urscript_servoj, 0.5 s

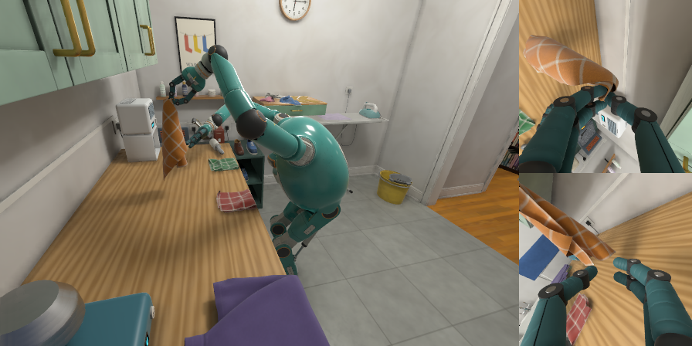R joints 124 67 -89 113 42 -7 -167, 568 60 1054, 42 88 -24, 60 -47 -65, 22, tips 0 -20 145, 12 19 147, -12 19 146. L joints 144 75 -61 93 -96 93 49, 581 209 1281, 76 -9 -64, 65 0 76, 0, tips 0 6 147, 12 -6 147, -12 -4 148. Torso joints 374. Base. Camera 300 1152 1433, -6 -89 -44, -100 5 3
servoj([2.1632, 1.1705, -1.5604, 1.9694, 0.7366, -0.1216, -2.9137]) # right
rq_move(210) # right
set_thumb([0.000, -0.020, 0.145]) # right
set_index([0.012, 0.019, 0.147]) # right
set_middle([-0.012, 0.019, 0.146]) # right
servoj([2.5070, 1.3101, -1.0608, 1.6295, -1.6699, 1.6289, 0.8488]) # left
rq_move(255) # left
set_thumb([0.000, 0.006, 0.147]) # left
set_index([0.012, -0.006, 0.147]) # left
set_middle([-0.012, -0.004, 0.148]) # left
set_torso([0.374])
set_base([0.000, 0.000, 0.0000])

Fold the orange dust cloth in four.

servoj([2.2535, 1.0421, -1.7211, 1.7334, 0.4656, 0.2401, -2.8589]) # right
rq_move(209) # right
set_index([0.012, 0.019, 0.146]) # right
set_middle([-0.012, 0.020, 0.146]) # right
set_thumb([0.000, -0.017, 0.134]) # left
set_index([0.012, 0.011, 0.139]) # left
set_middle([-0.012, 0.014, 0.138]) # left
